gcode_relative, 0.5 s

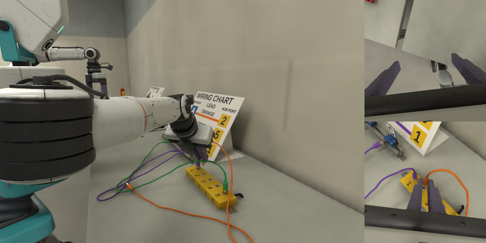R 413 -415 95, 65 14 -74, 21 -98 0, 12. L 428 258 218, 0 0 -100, 0 -100 0, 128. Base. Camera -101 -761 363, 75 62 -23, 63 -77 -2

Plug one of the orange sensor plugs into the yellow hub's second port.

T1 G91 G1 X2.8 Y-2.6 Z-16.9 A-0.1 B-0.3 C0.4 S0.0
